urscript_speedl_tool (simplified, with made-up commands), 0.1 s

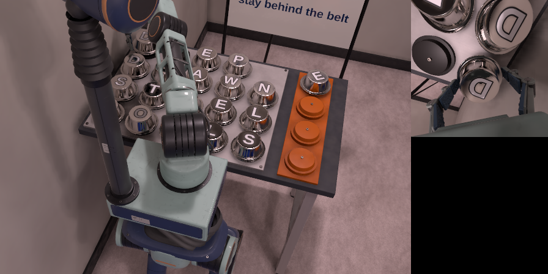R -208 1085 1380, -2 99 10, -93 2 -37, 115. Base. Camera 1127, 2 77 64, 100 -3 0

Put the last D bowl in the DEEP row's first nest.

speedl(in_tool([0.006, 0.002, 0.057, 0.00, 0.00, 0.00]), a=5)
rq_move(56)
set_base([0.000, 0.000, 0.00])
